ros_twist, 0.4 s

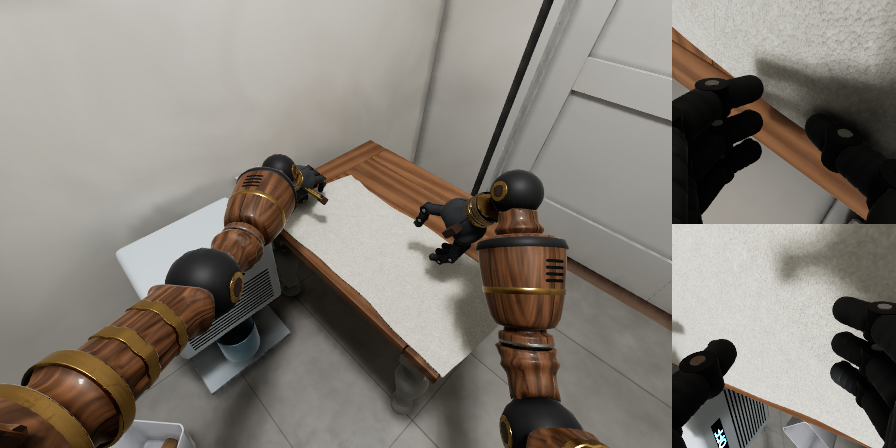R 640 -181 552, 37 35 -86, -61 -61 -51, 59, tips 0 -39 145, 23 37 147, 0 38 147, -23 37 147. L 866 117 482, 63 -17 -75, -55 58 -60, 26, tips 0 23 145, 23 -21 146, 0 -21 146, -23 -21 146. Head 3 46. Camera 130 4 1104, 70 3 -72, 5 -100 0

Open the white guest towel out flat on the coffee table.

right_twist: {linear: {x: -0.165, y: -0.073, z: -0.024}, angular: {x: -0.05, y: 0.07, z: 0.01}}
right_gripper: {position: 0.060}
right_thumb: {thumb_x: 0.000, thumb_y: 0.000, thumb_z: 0.000}
right_index: {index_x: 0.000, index_y: 0.000, index_z: 0.000}
right_middle: {middle_x: 0.000, middle_y: 0.000, middle_z: 0.000}
right_ring: {ring_x: 0.000, ring_y: 0.000, ring_z: 0.000}
left_twist: {linear: {x: 0.007, y: 0.017, z: 0.036}, angular: {x: 0.00, y: -0.07, z: 0.04}}
left_gripper: {position: 0.031}
left_thumb: {thumb_x: 0.000, thumb_y: 0.000, thumb_z: 0.000}
left_index: {index_x: 0.000, index_y: 0.000, index_z: 0.000}
left_middle: {middle_x: 0.000, middle_y: 0.000, middle_z: 0.000}
left_ring: {ring_x: 0.000, ring_y: 0.000, ring_z: 0.000}
head: {pan: 0.00, tilt: 0.00}
